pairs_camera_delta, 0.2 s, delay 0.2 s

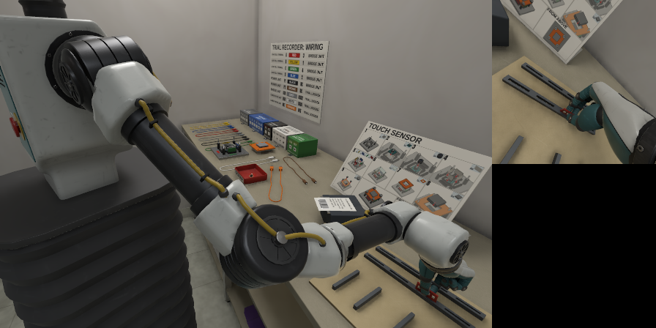R 407 277 579, 1 91 41, 86 -22 46, 0, tips 15 39 124, 24 54 125, 7 54 125, -10 40 65, -21 39 59. Base. Camera 534, -1 -91 -41

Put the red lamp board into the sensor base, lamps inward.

position x=+0 y=-3 z=-1 grip=+1 thumb thumb_x=+2 thumb_y=+15 thumb_z=-5 index index_x=-1 index_y=-6 index_z=-3 middle middle_x=-1 middle_y=-7 middle_z=-3 ring ring_x=+0 ring_y=+0 ring_z=-4 little little_x=+1 little_y=+1 little_z=-4 | base forward=+0 left=+0 turn_left=+0.0
